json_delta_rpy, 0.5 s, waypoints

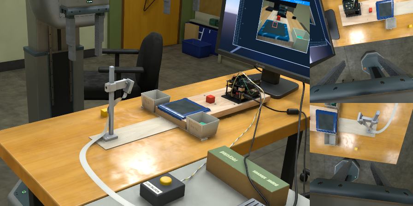R 576 -242 191, 0 0 -100, 0 -100 0, 74. L 481 205 268, 0 0 -100, 0 -100 0, 128. Camera 1630 -854 544, -71 59 -38, 62 78 5

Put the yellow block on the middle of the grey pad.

{"right": {"position": {"x": 37.5, "y": 42.6, "z": -133.0}, "rotation": {"roll": 0.0, "pitch": -0.2, "yaw": 0.0}, "grip": 0.44}, "left": {"position": {"x": -0.2, "y": 0.3, "z": -0.1}}}
